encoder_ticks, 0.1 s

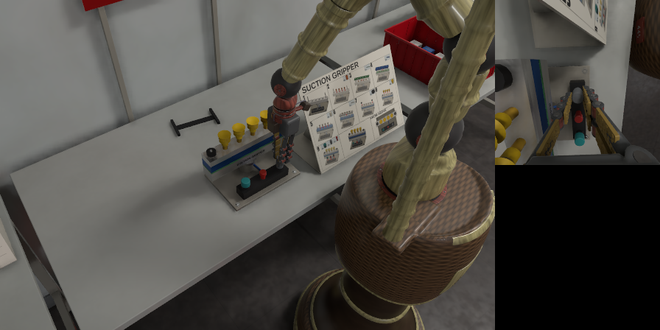R joints -18 -3 45 113 1 25 -65, 397 124 93, 0 1 -100, -99 13 0, 24. Torso joints 284. Base. Camera -195 831 1018, 50 -48 -72, -70 -72 -1
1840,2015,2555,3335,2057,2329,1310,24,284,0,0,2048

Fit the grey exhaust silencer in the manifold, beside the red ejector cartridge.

1840,2018,2557,3334,2057,2325,1310,14,284,0,0,2048
